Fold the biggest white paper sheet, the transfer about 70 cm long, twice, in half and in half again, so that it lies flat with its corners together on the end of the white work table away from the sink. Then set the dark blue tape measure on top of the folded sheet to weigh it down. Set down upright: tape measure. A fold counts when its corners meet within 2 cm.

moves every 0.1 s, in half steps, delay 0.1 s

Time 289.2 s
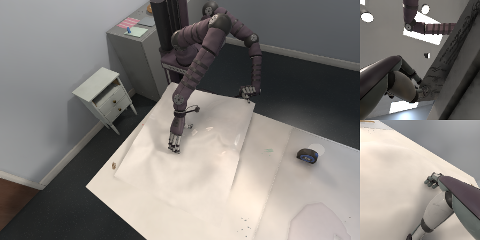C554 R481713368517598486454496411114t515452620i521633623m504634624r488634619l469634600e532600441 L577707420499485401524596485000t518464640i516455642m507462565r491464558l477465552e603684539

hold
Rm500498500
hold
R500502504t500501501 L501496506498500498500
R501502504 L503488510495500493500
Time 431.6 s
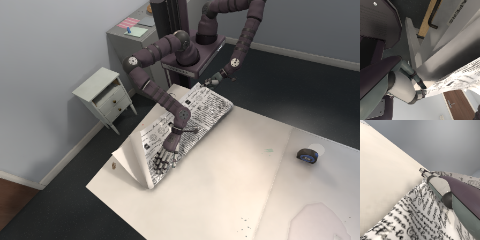C554 R464717341487595470450468420032t562618583i527660610m504671616r482661611l459636596e422634439 L510703454408488464516402491000t512466640i516458641m507462565r491464558l477465552e595612524

R479508471
R479508471
R481508472
R483508474
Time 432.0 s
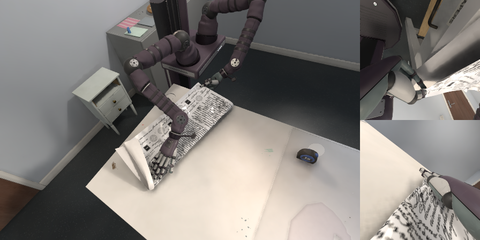C554 R460719335487595470450468420032t562618583i527660610m504671616r482661611l459636596e423636437 L510702454408488464516402491000t512466640i516458641m507462565r491464558l477465552e595612524

R483508474e505520493
R485506474
R487506472
R489506474m500499501
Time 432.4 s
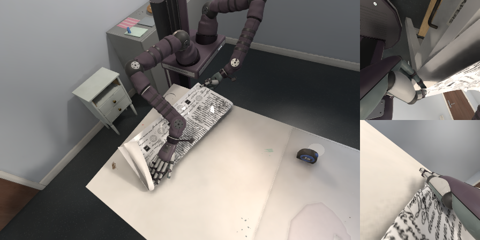C554 R457721330486594470450467420032t562618583i527660610m504671615r482662611l459636596e424639435 L510702454408488464516402491000t512466640i516458641m507462565r491464558l477465552e595612523

R489506476
R488504480
R488504482502500498500m501500500r501499500
R492502487m502501500r500499500
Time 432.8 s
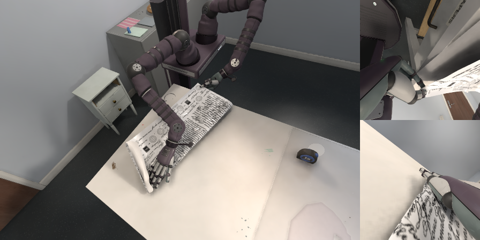C554 R456722326486594469450466420032t562618583i527660610m503670617r482662611l459636596e425640434 L510702454408488463516402491000t512466640i516458641m507462565r491464558l477465552e595612523

Rm502501499
hold
Rm503502498
Rm503502498
